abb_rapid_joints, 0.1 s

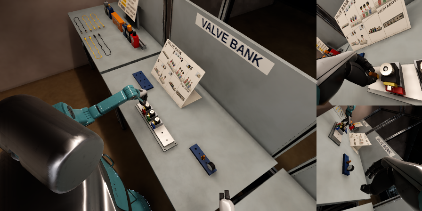R joints 7 28 8 111 71 -63 -60, 480 -260 172, 50 18 -85, 45 78 44, 30, tips 15 24 125, 24 69 125, 6 69 125. L joints 8 32 3 100 9 -77 41, 457 458 61, 0 -1 -100, -78 -63 0, 11, tips 14 -33 125, 24 -59 126, 7 -59 125. Torso joints 409. Base. Camera 182 -229 977, 30 53 -79, 87 -49 0
T_ROB_R: MoveAbsJ [6.9,28.3,8.2,111.1,71.0,-62.9,-59.6], vmax, fine, tool0;
T_ROB_R: g_MoveTo 29.8;
T_ROB_R: Set_thumb [15.1,24.2,124.8];
T_ROB_R: Set_index [23.8,69.1,125.4];
T_ROB_R: Set_middle [6.4,69.1,125.3];
T_ROB_L: MoveAbsJ [7.9,32.4,3.3,100.1,9.4,-76.5,41.4], vmax, fine, tool0;
T_ROB_L: g_MoveTo 10.8;
T_ROB_L: Set_thumb [14.2,-33.0,125.0];
T_ROB_L: Set_index [24.1,-59.0,125.9];
T_ROB_L: Set_middle [6.7,-58.7,125.5];
Set_torso [409.1];
Set_base [0.0,0.0,0.0];

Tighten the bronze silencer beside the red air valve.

T_ROB_R: MoveAbsJ [6.9,28.3,8.1,111.0,71.0,-62.9,-59.6], vmax, fine, tool0;
T_ROB_R: g_MoveTo 30.0;
T_ROB_R: Set_thumb [14.7,24.0,124.4];
T_ROB_R: Set_index [23.5,69.4,125.6];
T_ROB_L: MoveAbsJ [15.3,23.6,1.9,95.7,-8.9,-90.3,59.4], vmax, fine, tool0;
T_ROB_L: g_MoveTo 5.7;
T_ROB_L: Set_thumb [14.8,-34.0,124.8];
T_ROB_L: Set_index [24.1,-56.5,125.4];
T_ROB_L: Set_middle [6.7,-53.2,125.7];
